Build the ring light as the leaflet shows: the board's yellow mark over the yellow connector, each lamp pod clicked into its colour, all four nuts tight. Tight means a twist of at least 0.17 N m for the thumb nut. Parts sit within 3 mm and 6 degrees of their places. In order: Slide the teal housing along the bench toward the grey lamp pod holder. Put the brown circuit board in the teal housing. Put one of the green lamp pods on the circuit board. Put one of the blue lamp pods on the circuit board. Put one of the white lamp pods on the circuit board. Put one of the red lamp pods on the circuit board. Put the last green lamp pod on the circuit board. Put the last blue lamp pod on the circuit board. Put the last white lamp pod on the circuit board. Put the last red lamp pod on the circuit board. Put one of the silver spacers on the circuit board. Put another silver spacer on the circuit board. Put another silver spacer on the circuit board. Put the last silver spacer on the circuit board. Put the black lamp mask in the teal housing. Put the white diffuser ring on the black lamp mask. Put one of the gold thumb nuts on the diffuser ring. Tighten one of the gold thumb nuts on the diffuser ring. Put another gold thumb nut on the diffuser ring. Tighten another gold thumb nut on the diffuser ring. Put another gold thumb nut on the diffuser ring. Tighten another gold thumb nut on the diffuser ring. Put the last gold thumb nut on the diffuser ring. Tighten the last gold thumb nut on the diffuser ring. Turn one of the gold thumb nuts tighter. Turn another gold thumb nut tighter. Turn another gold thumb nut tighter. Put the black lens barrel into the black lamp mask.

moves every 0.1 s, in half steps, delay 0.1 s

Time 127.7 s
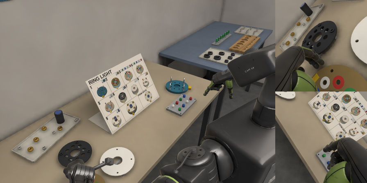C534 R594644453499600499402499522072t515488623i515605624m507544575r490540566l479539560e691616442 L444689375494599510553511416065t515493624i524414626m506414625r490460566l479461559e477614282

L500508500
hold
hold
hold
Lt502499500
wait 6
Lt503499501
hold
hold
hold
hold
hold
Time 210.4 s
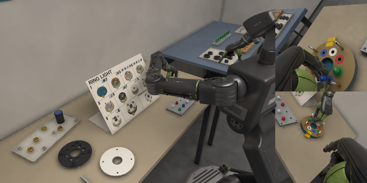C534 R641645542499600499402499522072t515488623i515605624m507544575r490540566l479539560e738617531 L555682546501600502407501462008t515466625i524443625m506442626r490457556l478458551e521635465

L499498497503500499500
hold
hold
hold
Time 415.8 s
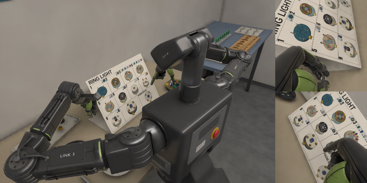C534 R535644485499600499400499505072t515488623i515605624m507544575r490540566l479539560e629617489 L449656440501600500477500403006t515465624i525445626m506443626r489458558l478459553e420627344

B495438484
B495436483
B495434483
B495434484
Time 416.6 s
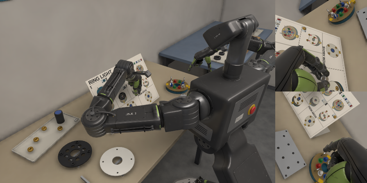C534 R591644519499600499401499515072t515488623i515605624m507544575r490540566l479539560e685617514 L502656483501600500467500406006t515465624i525445626m506443626r489458558l478459553e462627390

B496443486
B496447486
B496452487
B497456489
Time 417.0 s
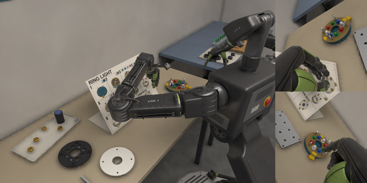C534 R617645532498600499402499519072t515488623i515605624m507544575r490540566l479539560e711617523 L526656500501600500463500407006t515465624i525445626m506443626r489458558l478459553e483627410

B498462490
B498467491
B498473493
B498479495
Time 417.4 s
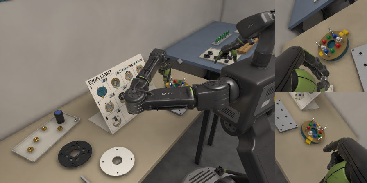C534 R634645540498600499402499522072t515488623i515605624m507544575r490540566l479539560e729617529 L542656511501600500460500408006t515465624i525445626m506443626r489458558l478459553e497627422

B499486496
B500492498
hold
hold
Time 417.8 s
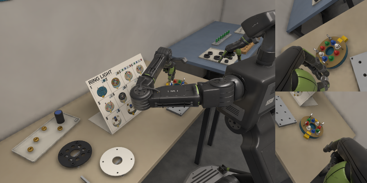C534 R640644543498600499403499523072t515488623i515605624m507544575r490540566l479539560e736617531 L548656514501600500460500409006t515465624i525445626m506443626r489458558l478459553e503627427

hold
hold
hold
L501498498
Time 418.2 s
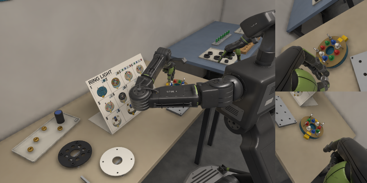C534 R639644542499600499403499523072t515488623i515605624m507544575r490540566l479539560e736617531 L547656514501600500460500409006t515465624i525445626m506443626r489458558l478459553e503627427

hold
hold
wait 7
L501500506
L505504515500498500500
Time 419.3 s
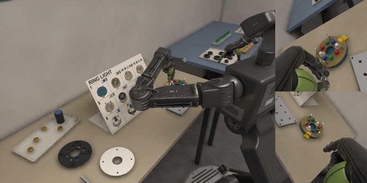C534 R639644542499600499403499523072t515488623i515605624m507544575r490540566l479539560e736617531 L547656514501600500460500409006t515465624i525445626m506443626r489458558l478459553e503627427

L508510529500496500500
L511516542500494500500
L514520556500492500500
L515522566502490501500
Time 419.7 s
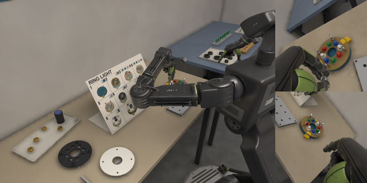C534 R639644542499600499403499523072t515488623i515605624m507544575r490540566l479539560e736617531 L549659520501600500462500407006t515465624i525445626m506443626r489458558l478459553e504629434

L514522565502490501500
L513524558502492501500
L512524545502494501500
L510524530502496501500
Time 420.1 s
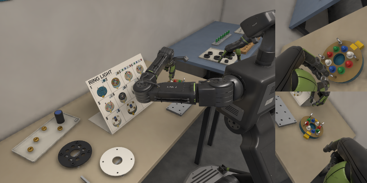C534 R639645543499600499403499523072t515488623i515605624m507544575r490540566l479539560e736617531 L552664535501600500469500405006t515465624i525445626m506443626r489458558l478459553e508632447

L505528515
L501530506
L500524500
L499516497
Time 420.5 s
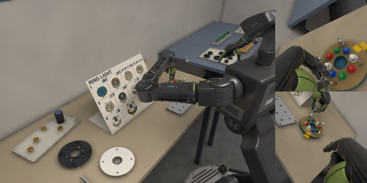C534 R639644543499600499403499523072t515488623i515605624m507544575r490540566l479539560e736617530 L554671540500600500470500405006t515465624i525445626m506443626r489458558l478459553e510635451

L499508497
hold
hold
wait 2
Lt500491498m500504498r500499499
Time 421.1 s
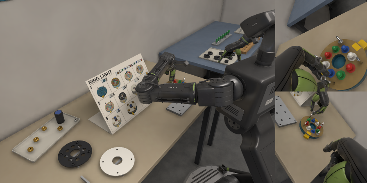C534 R639644543499600499403499523072t515488623i515605624m507544575r490540566l479539560e736617530 L554673540500600500470500405006t515465624i525445626m506443626r489458558l478459553e510636450

hold
L498500499503500499500
L497502498
L496502495504500500500
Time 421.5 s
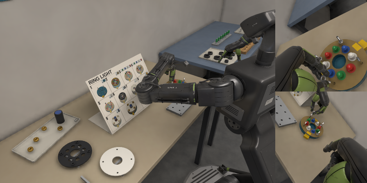C534 R639644543499600499403499523072t515488623i515605624m507544575r490540566l479539560e736617530 L553674540501600501470501405006t515465625i525446626m506443626r490457557l478459552e510636450

L497502498
L497504498
L499504497502500501500
L499504497
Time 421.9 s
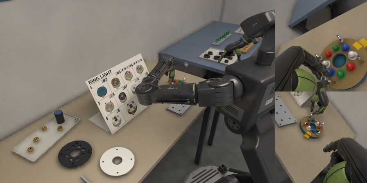C534 R639644543499600499403499523072t515488623i515605624m507544575r490540566l479539560e736617530 L553675540500600503470503405006t515465625i525446626m506443626r490457557l478459552e509637449

L499504497
L499504497t502491497
L499504497
L499504497
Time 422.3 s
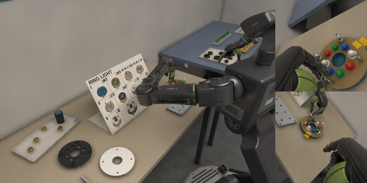C534 R639644543499600499403499523072t515488623i515605624m507544575r490540566l479539560e736617530 L553676540500600503470503405005t515465625i525445626m506443626r490457557l478459552e509638449

L501506498
L501508498
L501508498
L499508497
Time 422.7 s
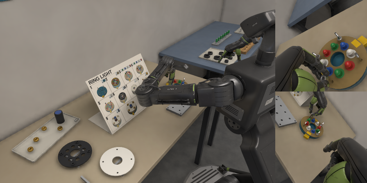C534 R639644543499600499403499523072t515488623i515605624m507544575r490540566l479539560e736617530 L553678540500600504470503405005t515464624i525445626m506443626r490457557l478459552e510639449

L499508497
L499508497
L501506498
hold
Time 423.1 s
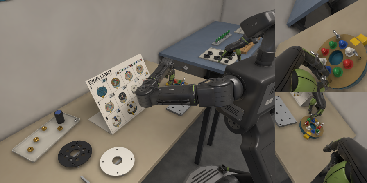C534 R639644543499600499403499523072t515488623i515605624m507544575r490540566l479539560e736617530 L553680540500600503470503405005t515464624i525445626m506443626r490457557l478459552e510640448

hold
hold
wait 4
Lt501496499i499502499m500502499
Lt500499500i500501500m500501500
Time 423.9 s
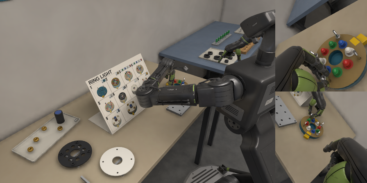C534 R639644543499600499403499523072t515488623i515605624m507544575r490540566l479539560e736617530 L553680540500600503470503405006t515465624i525445626m506443626r490457557l478459552e510640448

Lt500502500i500498500m500498500
Lt500504500i500496500m500496500
Lt500507499i501487500m500492499r500500502l500500502
Li499490500r500502503l500500503
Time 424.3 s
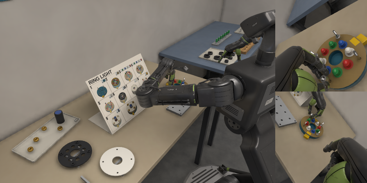C534 R639644543499600499403499523072t515488623i515605624m507544575r490540566l479539560e736617530 L553680540500600504470503405012t515468625i525442626m506440626r490457557l478459552e510640448

Lt500502500i499495500m500496500r500502504l500500503
Lr500500502l500500503
Lr500500502l501502503
Lr500500502l501502503
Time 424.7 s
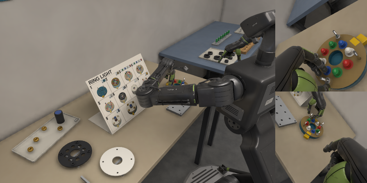C534 R639644543499600499403499523072t515488623i515605624m507544575r490540566l479539560e736617530 L553680540500600504470503405022t515472624i524435626m506435625r490459561l478459556e510640448

L499494497l501501503
L498486496r500500502e496488500
L498472496r500500502
L499460497r500500502
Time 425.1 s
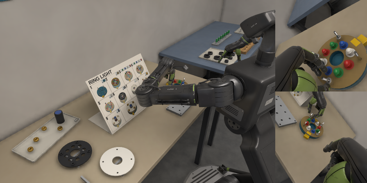C534 R639645543499600499403499523072t515488623i515605624m507544575r490540566l479539560e736618531 L553679540500600504470503405022t515471624i524435626m506435625r490459564l479461559e509639448

L500452493
R499498497 L497450482500498500500r500501501
L492454464498496499500
L488458443
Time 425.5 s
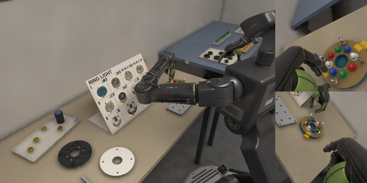C534 R639644543498600499403499523072t515488623i515605624m507544575r490540566l479539560e736618531 L552669537500600504471503404022t515471624i524435626m506435625r490460566l479461560e508635448

L484460431498496499500
L483462426496494500500
L484466431
L487470442498498499500
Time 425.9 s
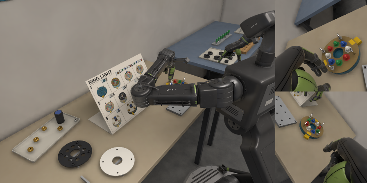C534 R639644542499600499403499523072t515488623i515605624m507544575r490540566l479539560e736618531 L549660523500600502475502403022t515471624i524435626m506435625r490460566l479461560e505630436

L490476456498498499500
L493484470
L498492485498498499500
L499496494
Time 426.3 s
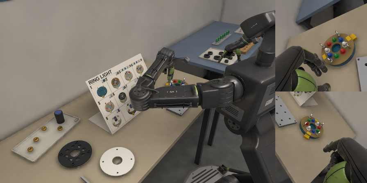C534 R639644542499600499403499523072t515488623i515605624m507544575r490540566l479539560e736618531 L547656514501600501476501403022t515471624i524435626m506435625r490460566l479461560e503628427

hold
hold
hold
B500501501
B501509503
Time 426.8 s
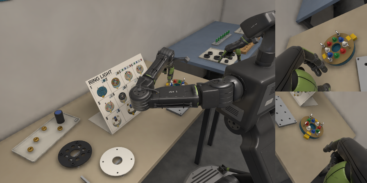C534 R639644542499600499403499523072t515488623i515605624m507544575r490540566l479539560e736618531 L547656514501600501476501403022t515471624i524435626m506435625r490460566l479461560e503627427

B503521507
B504533511
B505543515
B506552518
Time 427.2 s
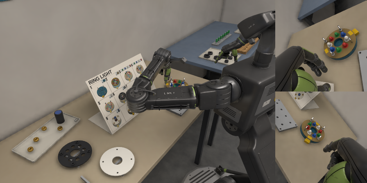C534 R631645540498600499402498521072t515488623i515605624m507544575r490540566l479539560e726618530 L539656510501600500478501402022t515471624i524435626m506435625r490460566l479461560e496627420

B507558520
B507559520
L503498500 B506558520
B506554519
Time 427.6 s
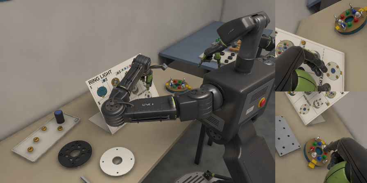C534 R601644528499600499401499515072t515488623i515605624m507544575r490540566l479539560e699618524 L511656493501600501484501401022t515471624i524435626m506435625r490460566l479461560e475627402

B505547516
B504538513
B503527509
B502514505
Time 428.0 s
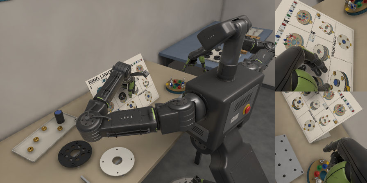C534 R578644516499600499401499510072t515488623i515605624m507544575r490540566l479539560e676618518 L489656477501600501489501401022t515471624i524435626m506435625r490460566l479461560e458627385

hold
B500500500
B500501501
B501503501
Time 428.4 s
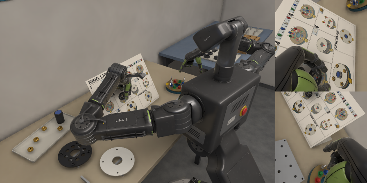C534 R575645515499600499400499510072t515488623i515605624m507544575r490540566l479539560e672618516 L487656475501600501490501401022t515471624i524435626m506435625r490460566l479461560e455627382

L494500495500500500500 B501505501
L495500496 B501506502
B501506502
B501506502
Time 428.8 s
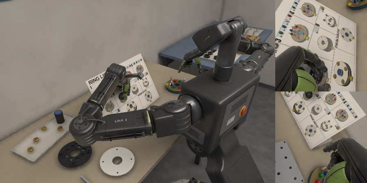C534 R572644514499600499400499509072t515488623i515605624m507544575r490540566l479539560e670618516 L484656473501600501490501400022t515471624i524435626m506435625r490460566l479461560e454627380

B500507502
B501508503
B501509503
B501509504
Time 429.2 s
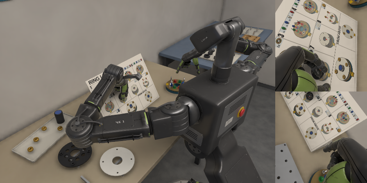C534 R569644512499600499400499508072t515488623i515605624m507544575r490540566l479539560e667618515 L482656471501600501491501400022t515471624i524435626m506435625r490460566l479461560e452627378

B501510504
B502510503
B502510503
B501510504
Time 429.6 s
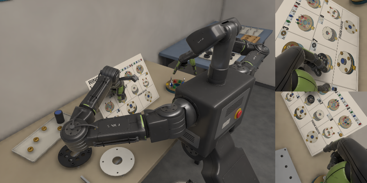C534 R564644510499600499400499507072t515488623i515605624m507544575r490540566l479539560e662618514 L477656467501600501492501400022t515471624i524435626m506435625r490460566l479461560e448627374

B501511504
B501511503
B501510503
B501510504
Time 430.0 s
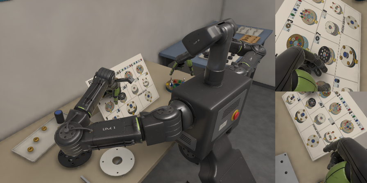C534 R559644507499600499400499506072t515488623i515605624m507544575r490540566l479539560e657618512 L473656464501600501493501400022t515471624i524435626m506435625r490460566l479461560e445627370

B501510504
B501509503
B502508503
B502508503
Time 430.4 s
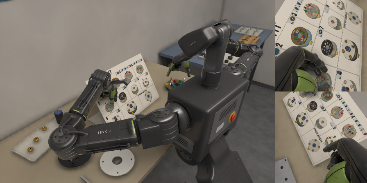C534 R555644504499600499400499505072t515488623i515605624m507544575r490540566l479539560e652618510 L469656460501600501494501400022t515471624i524435626m506435625r490460566l479461560e442627366

B501508502
B500507502
B500505502
B501505502
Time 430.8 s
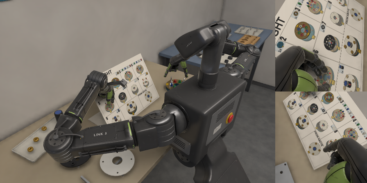C534 R551644503499600499400499504072t515488623i515605624m507544575r490540566l479539560e649618509 L465656457501600501495501400022t515471624i524435626m506435625r490460566l479461560e439627363

B501504501
B500503501
hold
hold
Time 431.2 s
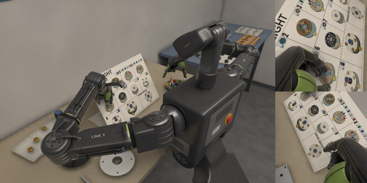C534 R549644501499600499400499504072t515488623i515605624m507544575r490540566l479539560e647618509 L464656456501600501495501400022t515471624i524435626m506435625r490460566l479461560e438627362

hold
B501501500
hold
B500501501
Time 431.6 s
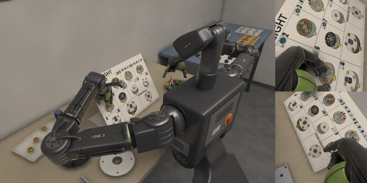C534 R549644501499600499400499504072t515488623i515605624m507544575r490540566l479539560e646618509 L464656456501600501496501400022t515471624i524435626m506435625r490460566l479461560e438627362

B500502501
hold
B500502500
B500503501
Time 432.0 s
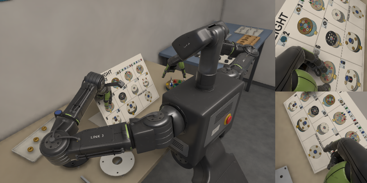C534 R548644501499600499400499504072t515488623i515605624m507544575r490540566l479539560e646618508 L463656455501600501496501400022t515471624i524435626m506435625r490460566l479461560e437627361

B500503501
B501503501
B501503501
B500504502
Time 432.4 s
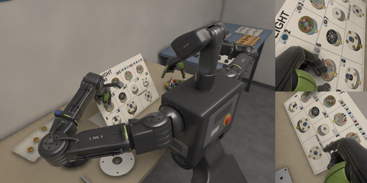C534 R547644500499600499400499503072t515488623i515605624m507544575r490540566l479539560e644618508 L462656454501600501496501400022t515471624i524435626m506435625r490460566l479461560e436627360

B500504502
B501504501
B501504501
B501505502
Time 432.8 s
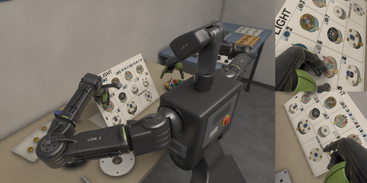C534 R545644499499600499400499503072t515488623i515605624m507544575r490540566l479539560e642618507 L460656453501600501496501400022t515471624i524435626m506435625r490460566l479461560e435627358

B500505502
B500505502
B501505502
B501505502
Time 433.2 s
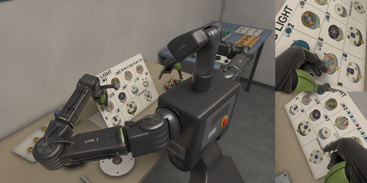C534 R543644498499600499400499502072t515488623i515605624m507544575r490540566l479539560e640618506 L458656451501600501497501400021t515471624i524435626m506435625r490460566l479461560e434627356

B501505501
B501505501
B500505502
B500506502
